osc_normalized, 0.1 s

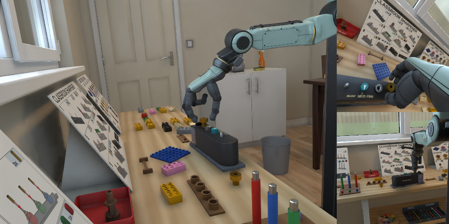R 485 -169 117, -1 0 -100, 81 -59 0, 39, tips 19 27 148, 31 85 150, 8 85 149, -13 48 80. Base. Camera 955 542 325, -42 -88 -21, -89 45 -9

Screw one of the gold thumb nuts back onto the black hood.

[0.000, 0.000, 0.000, 0.000, -0.003, 0.134, 0.33, 0.000, 0.000, 0.000, 0.000, 0.000, 0.000, 0.000, 0.000, 0.000, 0.000, 0.000, 0.000, 0.000, 0.000, 0.000]
